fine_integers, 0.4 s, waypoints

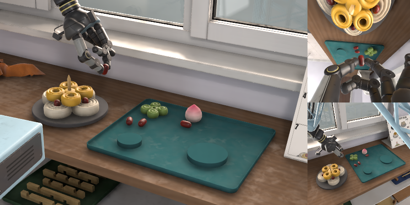R 742 40 170, -5 -53 -85, 100 -9 0, 14, tips 0 -11 176, 30 125 156, 0 26 180, -30 -25 119. Camera -548 -597 716, 85 31 -42, 35 -94 2
74245,3992,16966,19988,18243,-5784,1385,0,-1121,17579,3034,12480,15644,0,2594,18003,-3035,-2532,11900

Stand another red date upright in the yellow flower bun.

74289,9859,16189,15347,19547,-5995,0,0,-722,17429,3034,12518,15603,0,2022,17853,-3034,-2528,11891
